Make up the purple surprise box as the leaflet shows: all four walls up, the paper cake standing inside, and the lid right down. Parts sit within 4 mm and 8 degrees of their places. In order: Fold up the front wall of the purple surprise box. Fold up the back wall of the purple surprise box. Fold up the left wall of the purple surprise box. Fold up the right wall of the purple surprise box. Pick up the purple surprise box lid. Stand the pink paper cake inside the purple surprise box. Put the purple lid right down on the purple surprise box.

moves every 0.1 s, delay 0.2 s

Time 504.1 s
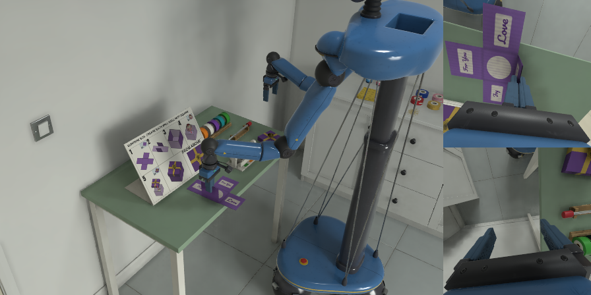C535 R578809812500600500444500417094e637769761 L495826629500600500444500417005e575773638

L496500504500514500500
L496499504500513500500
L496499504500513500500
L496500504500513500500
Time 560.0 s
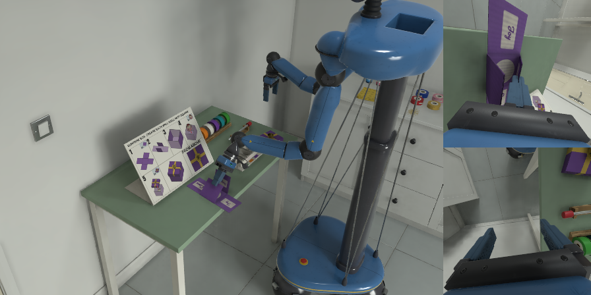C535 R578809812500600500444500417094e637769761 L501829641452571448452430448000e603781644

L501507501496500503500
hold
hold
hold
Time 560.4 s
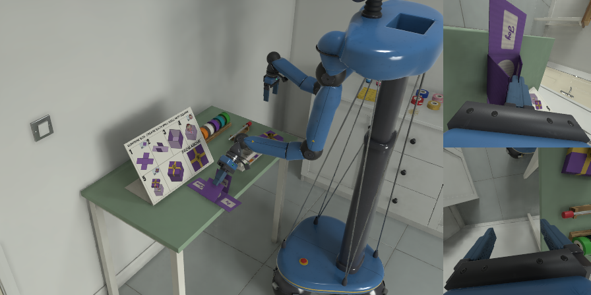C535 R579809812500600500444500417094e637769761 L501829642448564443456423453000e604781644

L499505498503500497500
L498503496506500495500
L497501496507500494500
L497500495508500493500
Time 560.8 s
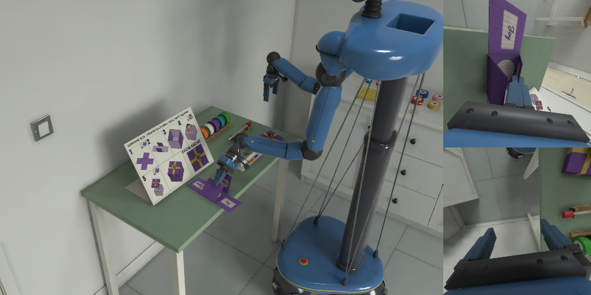C535 R579809812500600500444500417094e637769761 L501829641450567445454426451000e604781644

L496498495509500492500
L496497495509500491500
L496497494510500490500
L495496493511500490500
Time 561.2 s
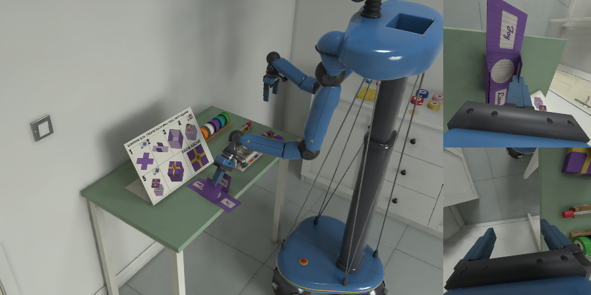C535 R578809812500600500444500417094e637769761 L500828640458579455446438443000e602781644

L495497493512499489500
L494497494512499489500
L494498493511500489500
L493499492511500489500
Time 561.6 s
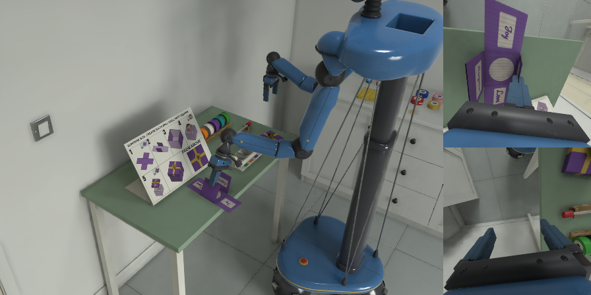C535 R578809812500600500444500417094e637769761 L497826637471591469438458434000e594779644

L494499492512499489500
L494499493511499489500
L494499494511500489500
L495500494510500490500
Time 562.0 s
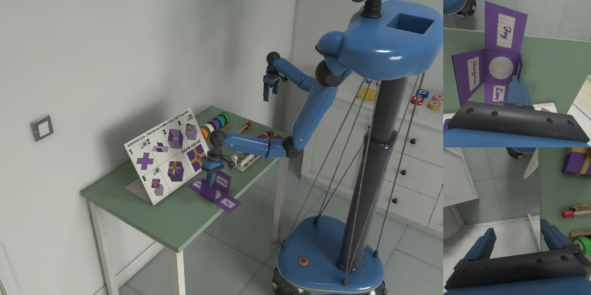C535 R578809812500600500444500417094e637769761 L495824634486598486433480428000e583777642

L496501494509500492500
L497501495508500492500
L497501496507500493500
L498501496506500494540
